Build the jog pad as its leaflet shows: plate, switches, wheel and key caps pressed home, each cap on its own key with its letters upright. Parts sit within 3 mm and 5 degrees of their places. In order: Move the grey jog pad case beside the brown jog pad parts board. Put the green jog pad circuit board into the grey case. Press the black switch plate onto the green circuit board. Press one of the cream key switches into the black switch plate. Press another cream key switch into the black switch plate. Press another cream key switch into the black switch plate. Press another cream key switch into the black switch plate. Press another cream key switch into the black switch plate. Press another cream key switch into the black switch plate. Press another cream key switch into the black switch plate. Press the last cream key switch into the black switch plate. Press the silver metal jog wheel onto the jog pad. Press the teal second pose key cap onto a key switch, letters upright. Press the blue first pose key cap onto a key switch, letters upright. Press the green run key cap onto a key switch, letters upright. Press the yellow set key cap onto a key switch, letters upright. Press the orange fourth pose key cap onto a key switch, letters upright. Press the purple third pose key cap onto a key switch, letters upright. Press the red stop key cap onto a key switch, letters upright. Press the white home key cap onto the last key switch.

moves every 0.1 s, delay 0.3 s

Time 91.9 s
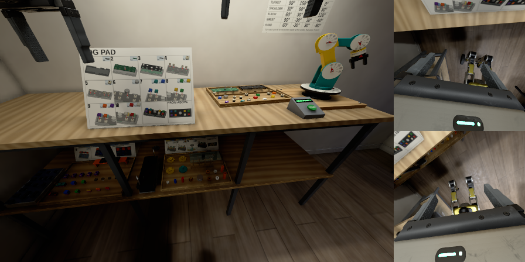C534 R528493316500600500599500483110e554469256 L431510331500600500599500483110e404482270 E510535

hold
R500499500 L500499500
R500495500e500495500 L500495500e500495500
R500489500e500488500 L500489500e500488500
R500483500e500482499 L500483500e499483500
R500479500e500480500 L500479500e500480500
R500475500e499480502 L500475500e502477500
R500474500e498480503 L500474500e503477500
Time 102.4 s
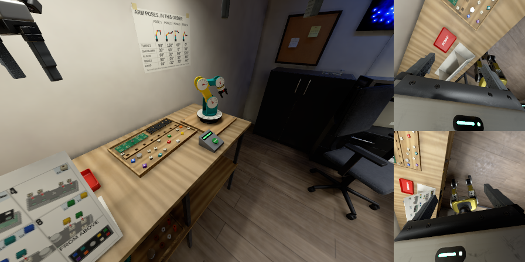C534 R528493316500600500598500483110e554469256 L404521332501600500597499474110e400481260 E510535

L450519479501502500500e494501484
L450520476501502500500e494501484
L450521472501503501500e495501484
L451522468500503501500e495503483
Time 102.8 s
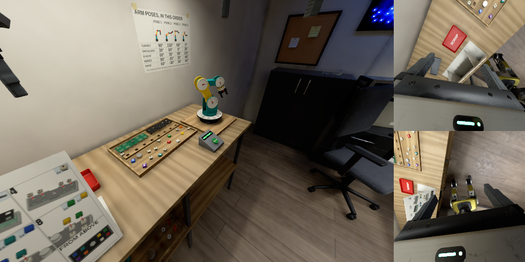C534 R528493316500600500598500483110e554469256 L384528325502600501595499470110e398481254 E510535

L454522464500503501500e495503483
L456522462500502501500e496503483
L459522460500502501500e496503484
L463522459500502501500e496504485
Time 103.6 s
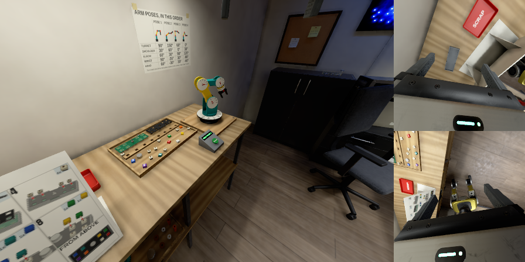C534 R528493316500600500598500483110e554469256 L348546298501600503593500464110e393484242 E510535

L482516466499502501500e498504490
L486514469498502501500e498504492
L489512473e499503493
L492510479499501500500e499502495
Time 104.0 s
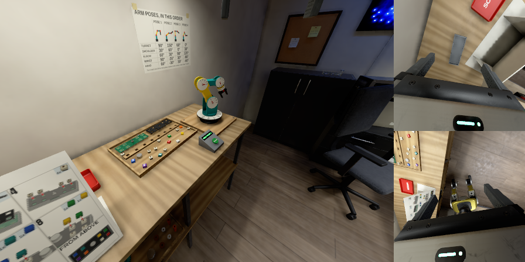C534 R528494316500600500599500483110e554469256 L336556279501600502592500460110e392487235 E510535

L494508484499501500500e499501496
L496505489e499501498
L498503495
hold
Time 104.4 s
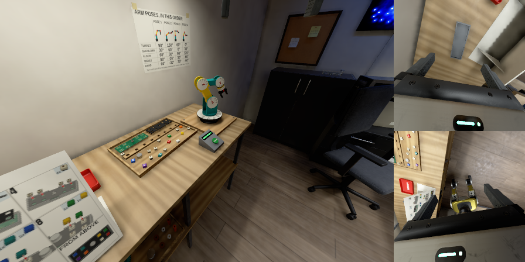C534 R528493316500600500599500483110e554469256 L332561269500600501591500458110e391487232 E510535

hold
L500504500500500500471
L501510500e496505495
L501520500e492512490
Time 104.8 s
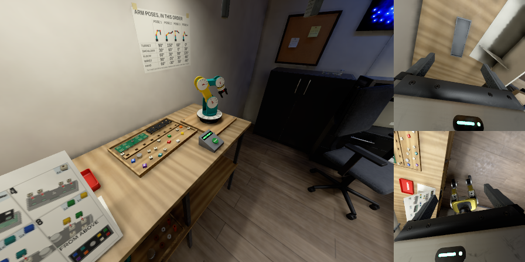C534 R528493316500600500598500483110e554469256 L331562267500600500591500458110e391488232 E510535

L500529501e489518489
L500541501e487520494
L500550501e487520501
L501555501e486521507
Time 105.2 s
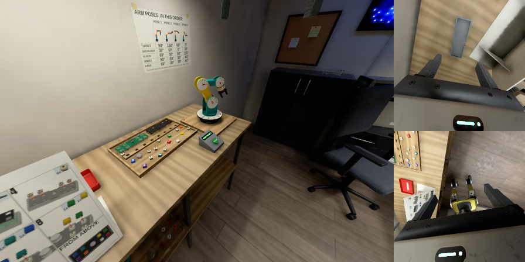C534 R528493316500600500598500483110e554469256 L331568267500600500591500458081e388493229 E510535

L501557501e486523509
L501556501e486524511
L501553501
L501544501
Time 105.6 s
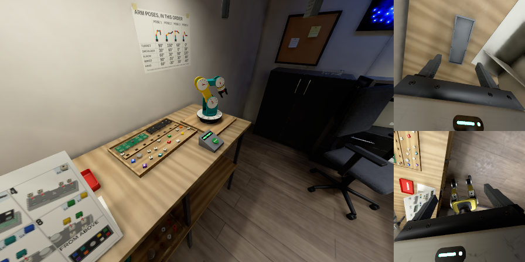C534 R528493316500600500598500483110e554469256 L331589267500600500591500458081e382502231 E510535

L500534501
L500523501
L500514501
L500506500
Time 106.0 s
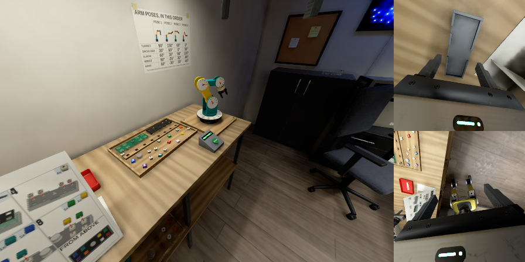C534 R528494316500600500598500483110e554469256 L332609267501600500591500458081e378510234 E510535

hold
hold
hold
L500504500
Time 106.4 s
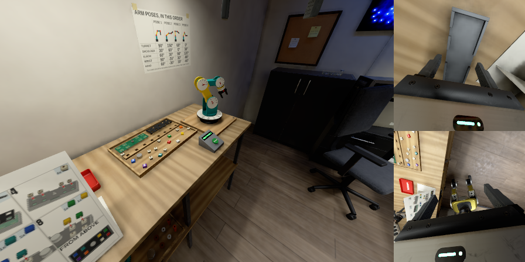C534 R528494316500600500598500483110e554469256 L331616268500600500591500458081e377514236 E510535

L500509499
L500514500
L500515500
L500513500
L500510500
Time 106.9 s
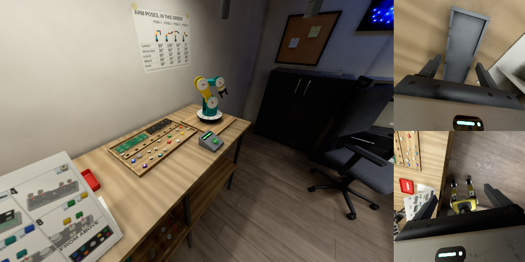C534 R528494316500600500598500483110e554469256 L331618267500600500591500458081e376516237 E510535

L500507500
L500504500
hold
hold
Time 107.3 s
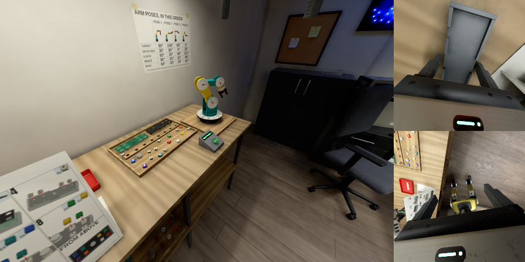C534 R528494316500600500598500483110e554469256 L332623268500600500591500458081e375519239 E510535

L500500500500500500479
hold
hold
hold
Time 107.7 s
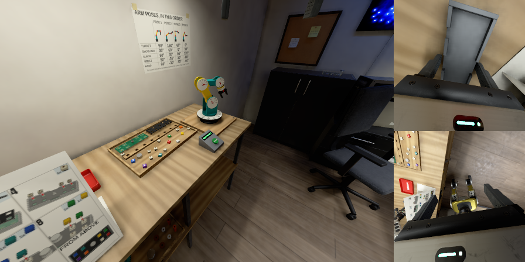C534 R528494316500600500598500483110e554469256 L331624267500600500591500458081e375519239 E510535

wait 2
L500496500
L500491500
L500481500
L500471500
L500459500
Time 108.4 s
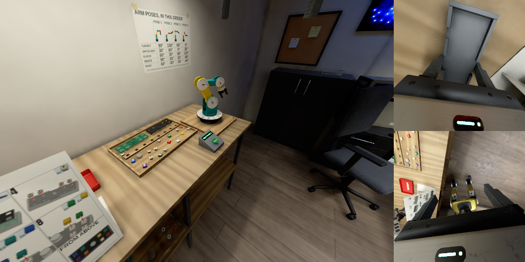C534 R528493316500600500598500483110e554469256 L332623267500600500591500458071e376518238 E510535

L501451501e510472490
L501445502
L503442503
L504441505
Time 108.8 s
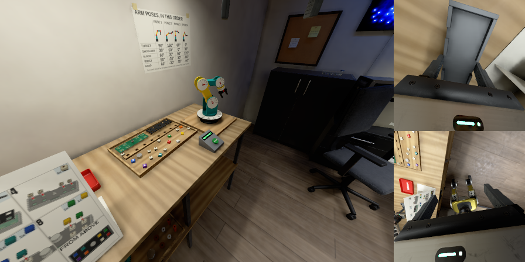C534 R528493316500600500598500483110e554469256 L332611268500600500591500458071e378513235 E510535

L506442508
L509443513500501500500e514476498
L512444516e515476502
L517447520500502500500e512482499
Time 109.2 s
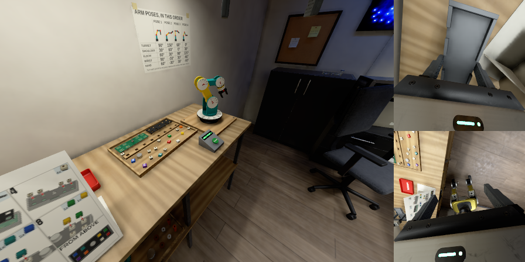C534 R528493316500600500598500483110e554469256 L333584270500600500591500458071e385498229 E510535

L521450524500502500500e508489496
L525455527501503500500e504495495
L530461530501503500500e500501496
L535467531500503500500e498503498
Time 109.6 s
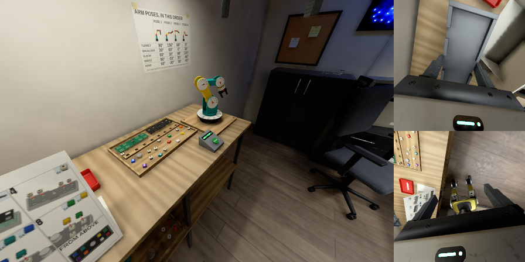C534 R528493316500600500599500483110e554469256 L339564277500600499590500456071e389491229 E510535

L540471531500504500500e497503502
L545477528501505499500e497504502
L549481524501505499500e499502501
L553486516501505499500e498503498
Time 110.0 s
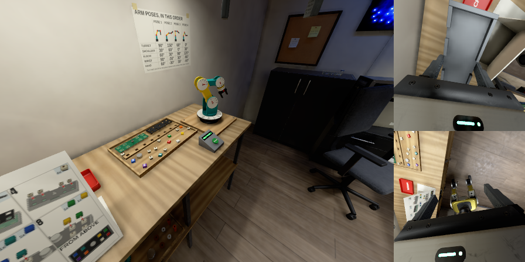C534 R528493316500600500598500483110e554469256 L354548291499600499588500452071e390491228 E510535

L556490508500505500500e499503494
L557494496500505500500e497508487
L554497485500505499500e499509482
L548499477501505499500e497514478
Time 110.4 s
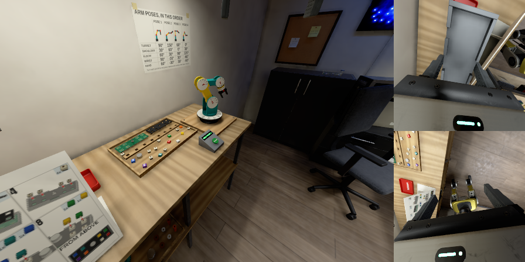C534 R528493316500600500598500483110e554469256 L376542298499600500584500446071e389492227 E510535

L540501473500504499500e500512476
L530501474500503499500e503508478
L522501477e502509482
L515500484500501499500e498511489
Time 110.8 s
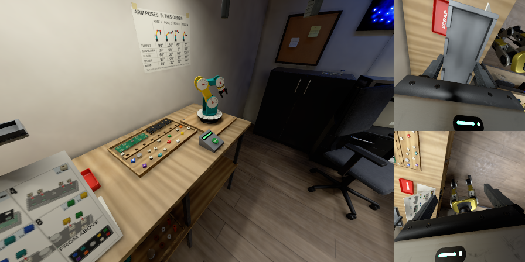C534 R528493316500600500599500483110e554469256 L396542290499600500580501440071e389496219 E510535

L509499490e497510494
hold
L502498499
L501498500500501500500
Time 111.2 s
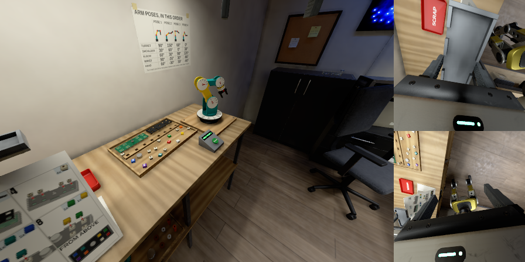C534 R528493316500600500598500483110e554469256 L403543283500600500579500439071e389500213 E510535

hold
hold
hold
B500500493
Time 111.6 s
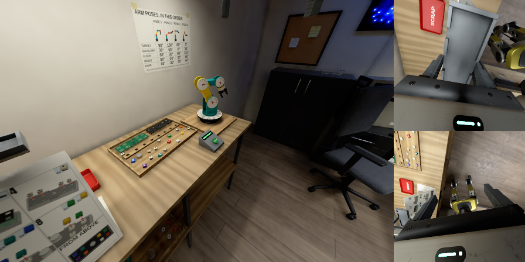C534 R528493316500600500598500483110e554469256 L403543283500600500579500438071e388501213 E510535

B500500482
B500500468
R502500500 B500500456
B500500445
L501498501 B500500436
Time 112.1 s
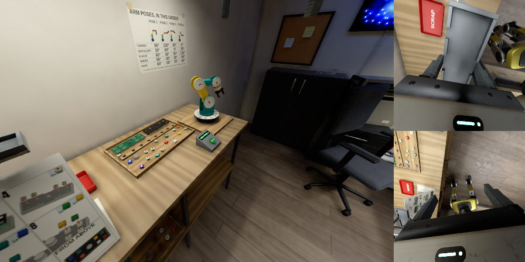C534 R528493316500600500598500483110e554469256 L403543283500600500579500438071e388501213 E510535

B500500429
R502500499 B500500425
L501497500 B500500423
B500500423
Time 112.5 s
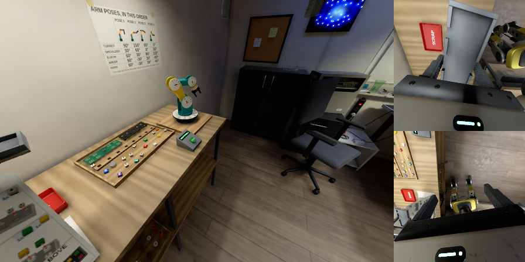C534 R528493316500600500598500483110e553469258 L403543283500600500579500438071e389501210 E510535

R500500500 B500500426
B500500431
B500500439
B500500449
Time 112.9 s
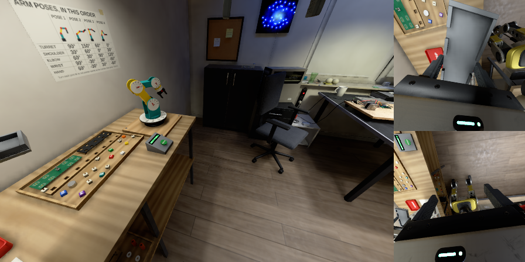C534 R529493316500600500598500483110e555468256 L403543283500600500579500438071e388500214 E510535

L500498499 B500500460
L500498498 B500500472
R499500500 B500500486
L499498498 B503500496
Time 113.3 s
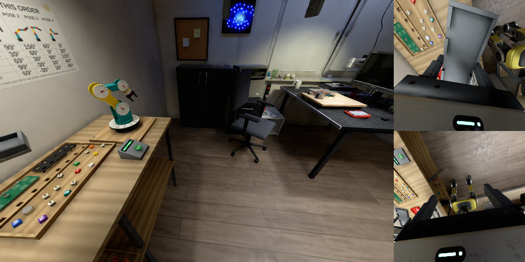C534 R528493316500600500599500483110e554469257 L403543283500600500579500438071e388500212 E510535

L499498499 B510500501
B519500501
B529500500
R501501502 B539500499
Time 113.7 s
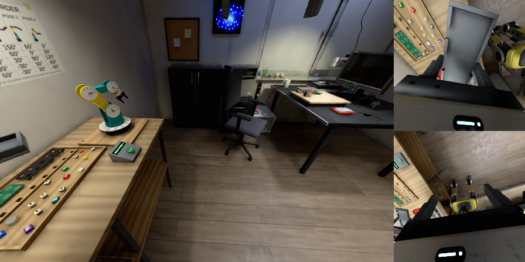C534 R528493316500600500598500483110e554469256 L403543282500600500579500438071e388501213 E510535

B548500500
B555500500
B560500500
B564500500
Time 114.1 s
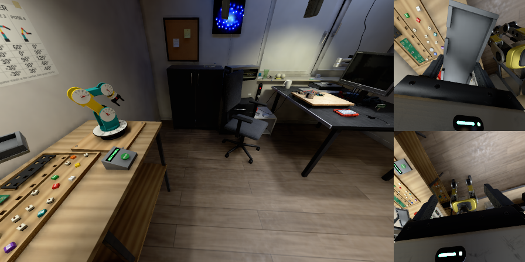C534 R528493316500600500598500483110e554469257 L403543283500600500579500438071e388501213 E510535

B568500500
B570500500
B570500500
B569500500
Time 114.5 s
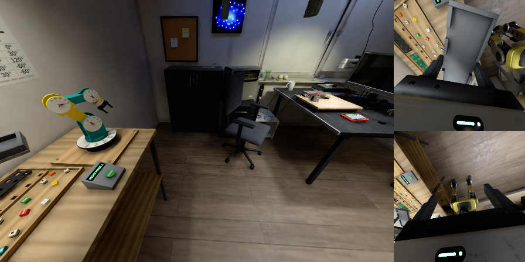C534 R528493316500600500598500483110e554469256 L403543283500600500579500438071e388501213 E510535

B566500500
B562500500
B557500500
B551500500
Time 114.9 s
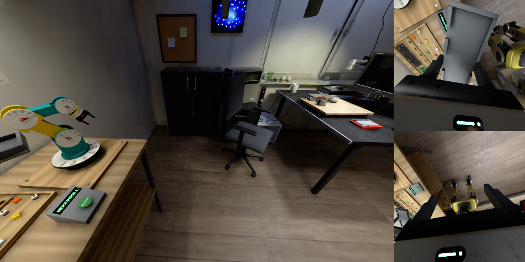C534 R528493316500600500598500483110e554469253 L403543282500600500579500438071e388501209 E510535

B543500500
B534500500
B525500500
B515500500
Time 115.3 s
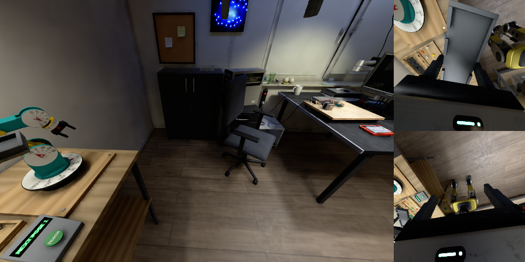C534 R528493316500600500598500483110e554469254 L403543282500600500579500438071e388501210 E510535

B506500501
B503500507
B505500517
B509500529
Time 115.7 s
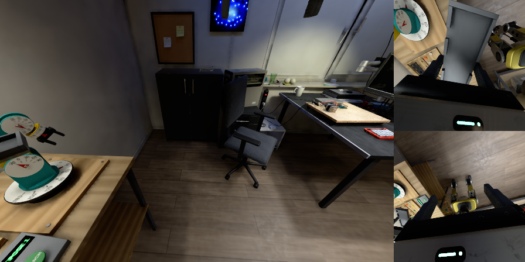C534 R528493316500600500598500483110e554469256 L403543282500600500579500438071e388501212 E510535

L500498501 B513500540
R500500501 B517501551
B520501560
R499500500 L499498499 B522501567
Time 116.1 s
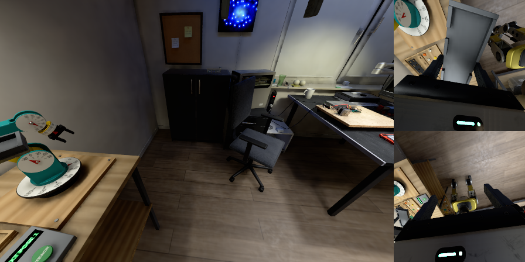C534 R528493316500600500599500483110e554469256 L403543282500600500579500438071e388501213 E510535

B523501572
B524502577
B525502579
R499500500 B526502580
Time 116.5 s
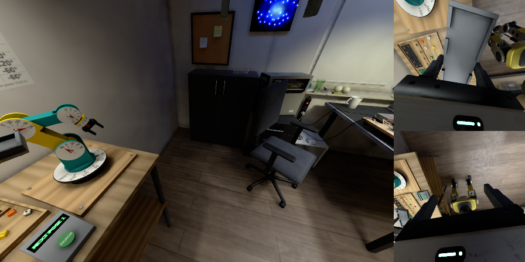C534 R528493316500600500598500483110e554469256 L403543282500600500579500438071e388501212 E510535

B525502578
B524502575
B522502570
B520501564
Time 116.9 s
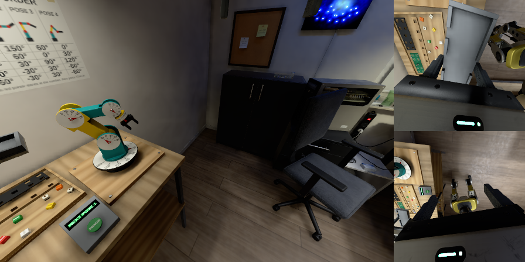C534 R528493316500600500598500483110e554469256 L403543282500600500579500438071e388501212 E510535

B517501556
B514500546
L501497500 B511500536
R502500499 B508500524
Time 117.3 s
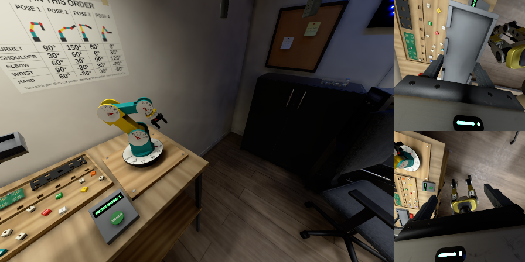C534 R528493316500600500598500483110e554469256 L403543282500600500579500438071e388501212 E510535

B504500513
L501498500
R501499499
hold
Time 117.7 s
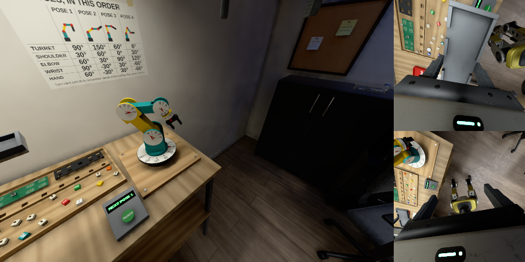C534 R528493316500600500598500483110e554469256 L403543282500600500579500438071e388501213 E510535

hold
hold
E510502
E535508
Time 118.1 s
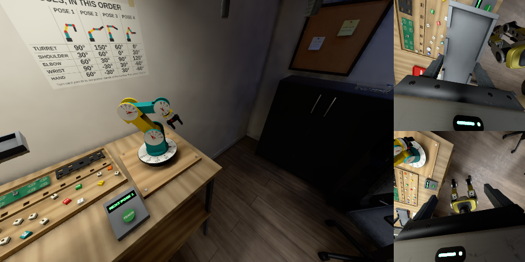C534 R528493316500600500598500483110e554469256 L403543282500600500579500438071e388501213 E510535

E568517
E597524
E609527
E602524
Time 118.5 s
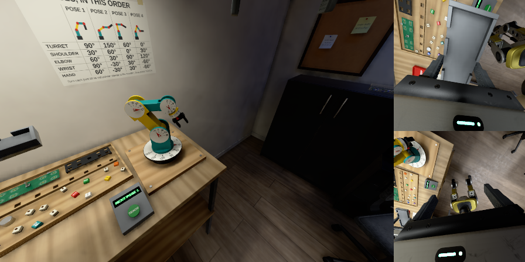C535 R534493315500600500597500476110e556468253 L407543290500600500574500433071e387500221 E514536

E575518
hold
hold
hold
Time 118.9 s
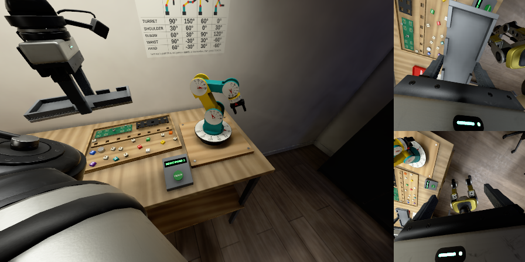C542 R569491292500600500575500434110e561466227 L445540327500600500535500407071e396498275 E541542

hold
hold
hold
hold
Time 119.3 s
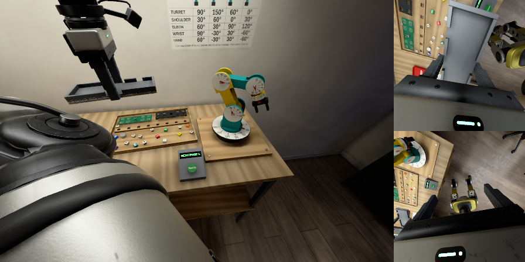C543 R573490288500600500571500430110e560466223 L451540331500600500529500404071e399498282 E545543

L497502501500504500500
L495508502500508500500
L495518502500507500500
L497526502500504500500
L499533501500502500500
L500536500
